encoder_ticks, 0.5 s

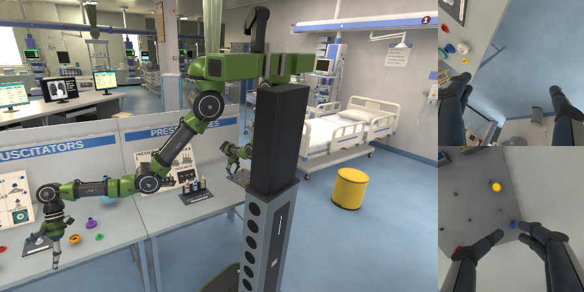R joints 13 10 68 -40 -81 -82, 483 -380 817, 0 1 -100, 22 97 0, 23, tips 0 -20 145, 12 20 147, -12 19 147. L joints 63 33 61 -27 -97 -37, 320 820 987, 18 44 -88, -89 -30 -34, 126, tips 0 75 145, 12 -73 147, -12 -73 147. Torso joints 771. Base. Camera -603 794 1717, 67 -63 -39, -68 -73 2
2191,2158,2825,1590,1126,1115,23,0,-20,145,12,20,147,-12,19,147,2770,2426,2741,1739,943,1626,126,0,75,145,12,-73,147,-12,-73,147,771,0,0,2048

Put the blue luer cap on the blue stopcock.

2189,2161,2810,1587,1136,1125,24,0,-21,145,12,20,147,-12,20,147,2770,2426,2742,1739,942,1626,126,0,75,145,12,-73,147,-12,-73,147,771,0,0,2048
